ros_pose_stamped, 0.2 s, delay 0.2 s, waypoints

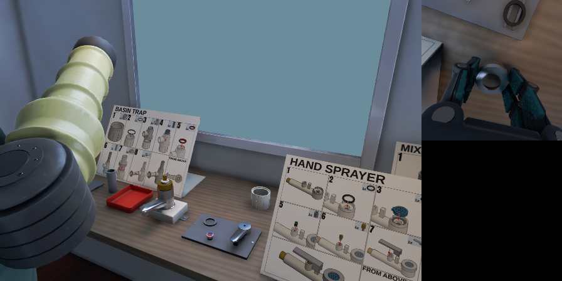R 850 262 49, 1 0 -100, 26 97 0, 50. Base. Camera -213 -502 556, 93 17 -34, 18 -98 1
pose: {position: {x: 0.8497, y: 0.2618, z: 0.0490}, orientation: {x: 0.129, y: 0.992, z: 0.000, w: 0.006}}
gripper: {position: 0.0501}
base: {forward: 0.0000, left: 0.0000, turn_left: 0.000}

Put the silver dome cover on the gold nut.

pose: {position: {x: 0.8185, y: 0.2365, z: 0.0817}, orientation: {x: 0.129, y: 0.992, z: -0.001, w: 0.001}}
gripper: {position: 0.0404}
base: {forward: 0.0001, left: 0.0000, turn_left: 0.000}
